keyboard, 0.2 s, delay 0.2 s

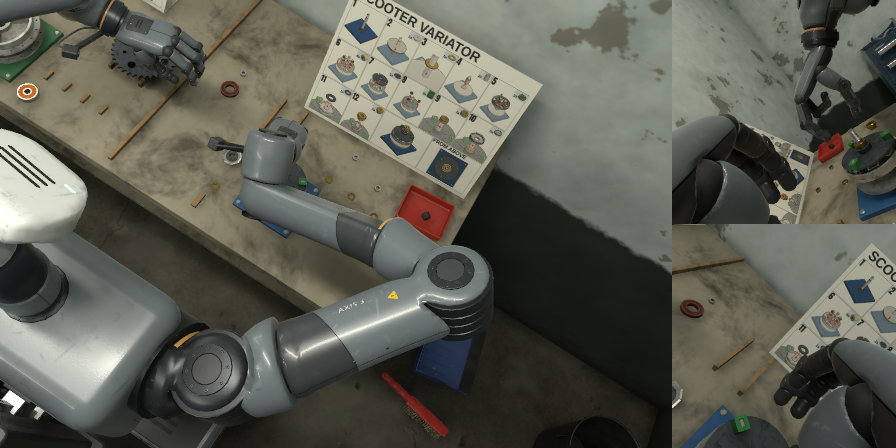R 48 950 527, 0 100 0, 36 0 93, 50, tips 16 14 124, 27 80 125, 6 80 125, -13 40 67. L -135 920 667, 52 84 -13, -82 54 21, 31, tips 17 -23 123, 26 -70 124, 6 -71 125, -15 -71 121. Base. Camera 1106, 16 91 38, 99 -17 0

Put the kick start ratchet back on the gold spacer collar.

R> a20 f11 w18 z6 L> x1
